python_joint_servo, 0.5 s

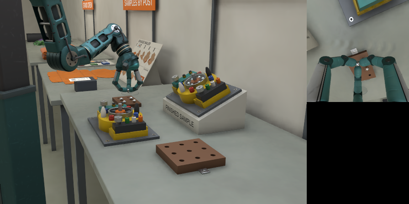R joints 6 7 105 -41 -104 -108, 413 -105 73, 1 0 -100, 2 100 0, 10, tips 0 -13 136, 12 7 137, -12 7 137. Torso joints 796. Base. Camera -704 -847 400, 84 47 -27, 49 -87 0
arm.servo_j([0.100, 0.129, 1.832, -0.720, -1.811, -1.880])
arm.gripper.move(0.010)
arm.move_thumb(0.000, -0.013, 0.136)
arm.move_index(0.012, 0.007, 0.137)
arm.move_middle(-0.012, 0.007, 0.137)
torso.move(0.796)
base.move(0.000, 0.000, 0.000)

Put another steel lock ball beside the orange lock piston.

arm.servo_j([0.483, -0.117, 2.203, -0.592, -1.664, -2.290])
arm.gripper.move(0.000)
arm.move_thumb(0.000, -0.009, 0.133)
arm.move_index(0.005, 0.003, 0.132)
arm.move_middle(-0.005, 0.003, 0.132)
